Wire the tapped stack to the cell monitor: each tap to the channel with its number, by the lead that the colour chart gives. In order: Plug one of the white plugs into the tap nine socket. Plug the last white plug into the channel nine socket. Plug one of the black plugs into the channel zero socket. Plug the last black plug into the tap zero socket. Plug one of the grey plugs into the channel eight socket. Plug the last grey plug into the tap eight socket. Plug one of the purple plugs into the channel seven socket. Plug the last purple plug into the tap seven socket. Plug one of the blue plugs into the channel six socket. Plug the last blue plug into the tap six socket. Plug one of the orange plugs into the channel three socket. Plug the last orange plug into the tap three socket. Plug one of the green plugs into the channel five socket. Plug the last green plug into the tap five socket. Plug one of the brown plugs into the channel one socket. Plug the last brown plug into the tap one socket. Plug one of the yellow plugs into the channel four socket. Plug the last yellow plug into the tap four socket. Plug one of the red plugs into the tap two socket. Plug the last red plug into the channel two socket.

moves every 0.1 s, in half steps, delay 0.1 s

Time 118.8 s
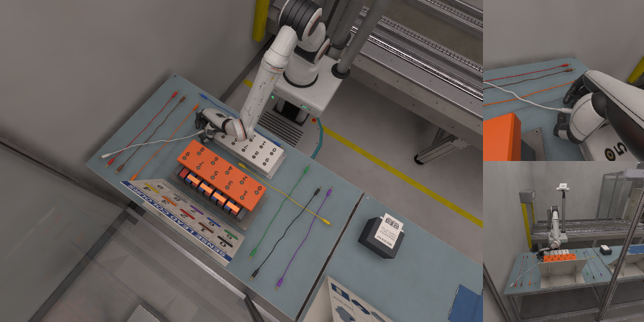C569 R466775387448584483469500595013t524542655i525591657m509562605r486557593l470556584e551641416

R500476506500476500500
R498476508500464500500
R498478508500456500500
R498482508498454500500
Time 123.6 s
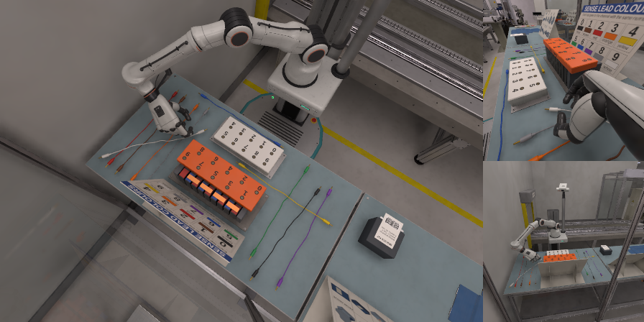C569 R459762390553584513524500403013t524542655i525591657m509562605r486557593l470556584e506674438

R502496500
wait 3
R508500498
R516504496
R528510492500498502500
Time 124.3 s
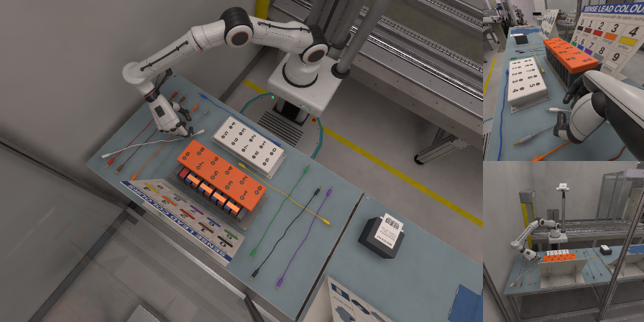C569 R460762390553584513523500403013t524542655i525591657m509562605r486557593l470556584e507674438

R536518488500496502500
R540528487498492500500
R536536488498492500500
R524538492500494500500
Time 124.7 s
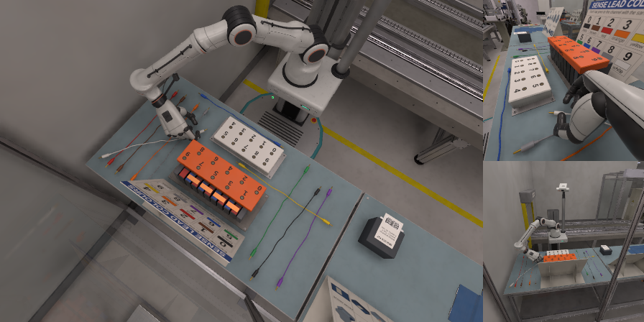C569 R467768387553584515528500404013t524542655i525591657m509562605r486557593l470556584e509671436

R512534498
R506526500
R502518500
R502512500
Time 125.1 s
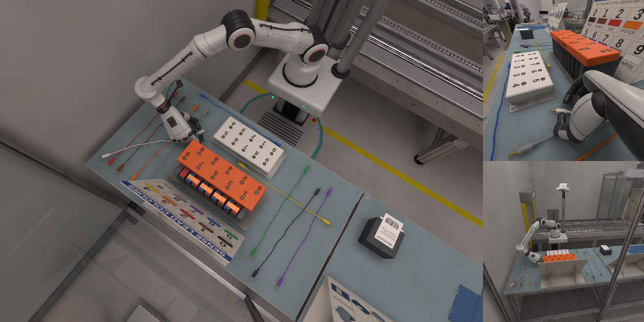C569 R469775387553584516529500404013t524542655i525591657m509562605r486557593l470556584e508673435

R502508500
hold
hold
Rt500501500
Rt500505500i500495500
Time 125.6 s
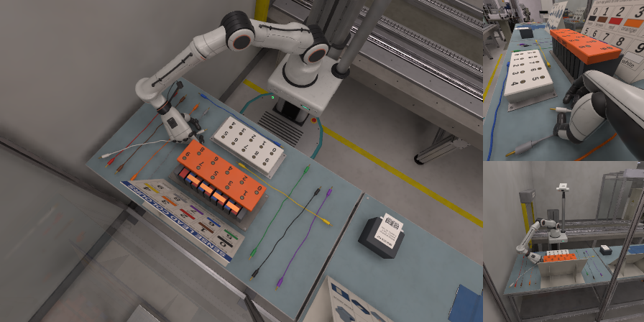C569 R469776386552584516529500404013t525542655i525591657m509562605r486557593l470556584e507674435

hold
R502502502i500495500
Rt499503500i500495500
Ri500495500
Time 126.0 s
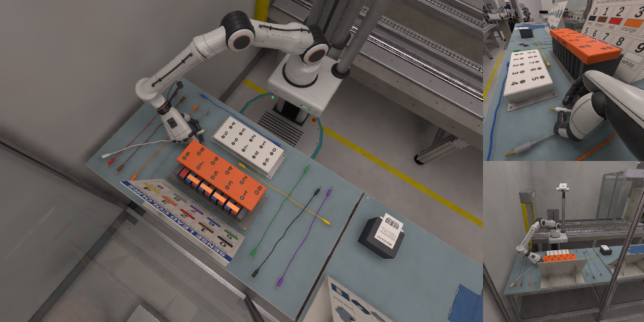C569 R469776386552584516529500404007t525546655i525587657m509562605r486557593l470556584e508674435

Rt499503500i501495500
Rt499504500i501495500
Ri501495500
Rt499504500i500495500
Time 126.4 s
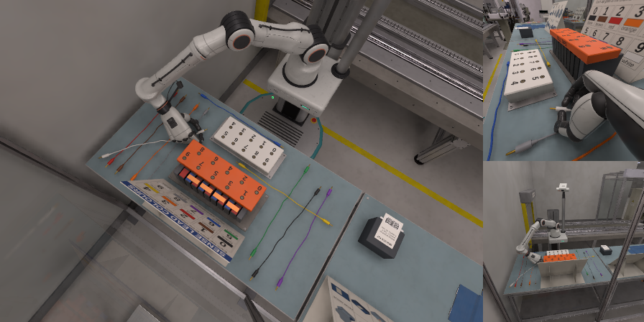C569 R469776387552584516529500404001t526548655i526580657m509562605r486557593l470556584e507674435

Rt499505500i500498500
Rt499502499i500498499m500500499
Rt499504497i500496497m500500496r500501497l500500497
Rt499505497i501494497m500499495r500500496l501500496
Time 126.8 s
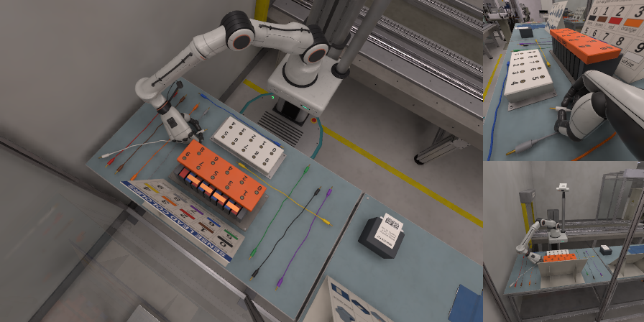C569 R469776387552584516529500404000t526549655i526579657m509562605r486557593l470556584e507674435

Ri501495497m500500495r500500496l501501496
R504496500t499506498i501495498m500500495r500500496l501501496
R504490500m500500496r500500496
R506478500498500502500t500506498m500500496r500501496l500501497
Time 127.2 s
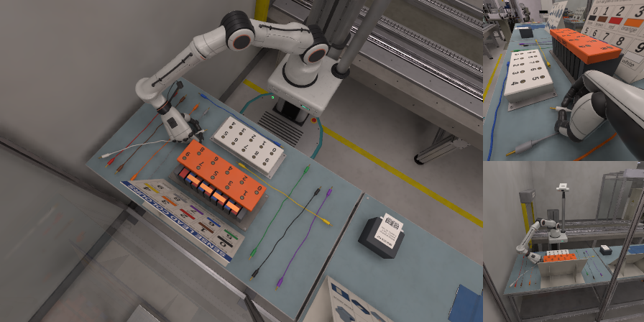C569 R469776387552584516529500404000t525549654i526577656m509562598r486557587l470557579e508674435

R508462500498498504500t500504499i500497499m500500496r499501496l500501497
R512444498496496506500t500503499i500498499m500501496l500501497
R516428498490494508500m500501498r499502498
R524410498484490510500m500501500r500502500l501500500
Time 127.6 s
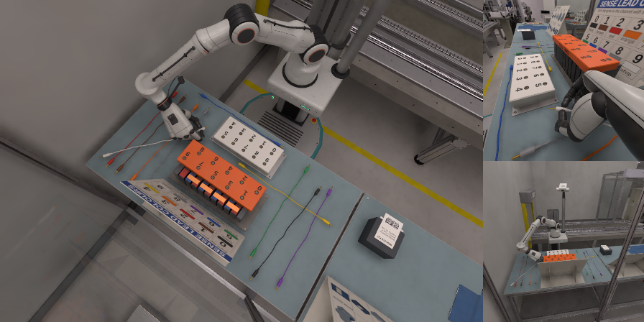C569 R471767386549586514531498405000t525550655i526578657m509562593r486558583l469558575e511668435

R532394496480486512500i501497498
R540376493474480516500t501504498i501496498r500501500
R544362493468476520500t501505498m500500498r499501498l500501499
R538358493464476526500i501495498m500501497r499501497l500501498
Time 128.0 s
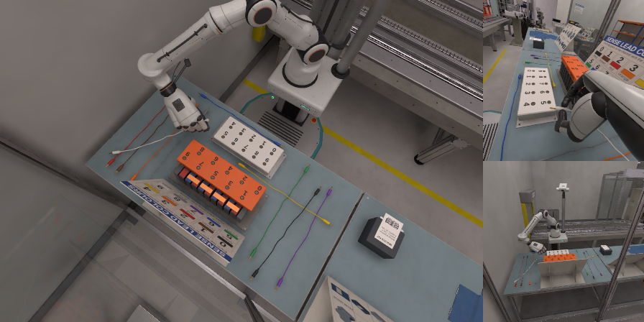C569 R478740384534594502546485412000t525550655i526578656m510563593r486560583l470558575e527646440

R528358492462476529500t500506497l500501498
R510364488462474531500m500501498r500501498
R486378486464474534500t500507497i500494497l500500499
R452396483464476536500r500501499
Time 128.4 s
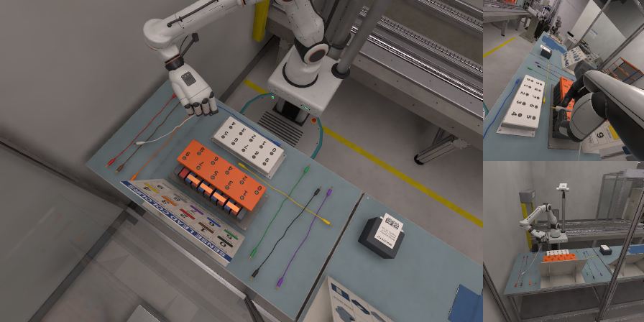C569 R480714380513598482564478426000t525550654i527577657m510564590r486560580l469559573e540635445

R420416483463478538500
R392436481465480538500
R374450480467480540500
R368460484467478544500
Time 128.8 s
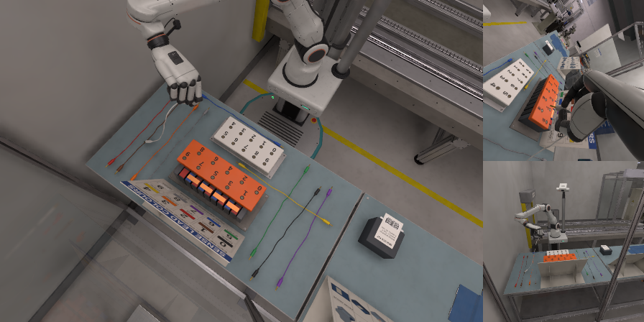C569 R460697376490590458580483443000t525551654i526577657m510564589r486561580l468559573e538637446

R372464486467478548500
R390462493469480548500
R416454497471480546500
R446444503473478544500
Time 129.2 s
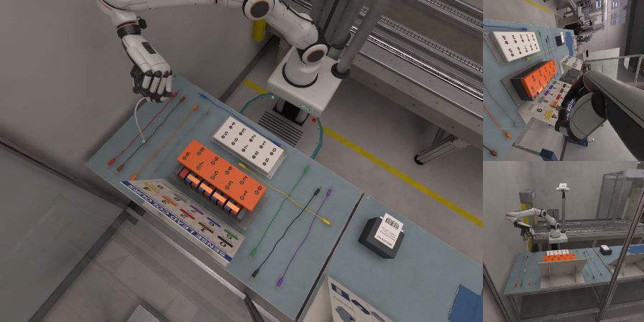C569 R434687372472572436592500460000t525551654i526577657m510564589r486561580l468559573e521650445

R476436506475478542500
R506428506475478538500
R530420508476476534500t501505498i501495498
R550416505480476530500t501506498i501494497
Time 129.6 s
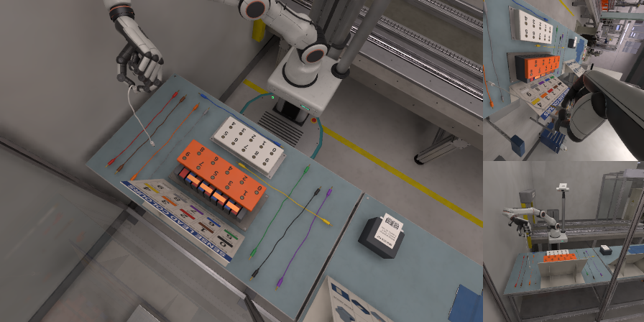C569 R431670372467547418594524477000t525551654i526577657m510564589r486561580l468559573e521650448

R564418499482478526500
R576418491484478524500
R584418485486478520500
R592424479490480516500
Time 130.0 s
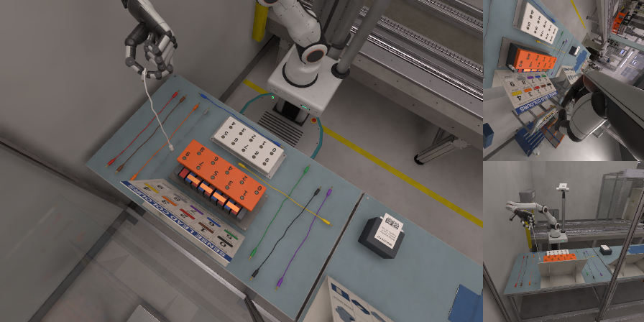C569 R444653371473532409591538486000t525551655i526577657m510564589r486561580l468559573e530641450

R598436473494482510500
R608448471496484504500
R612466473500486498500
R618488478502486492500
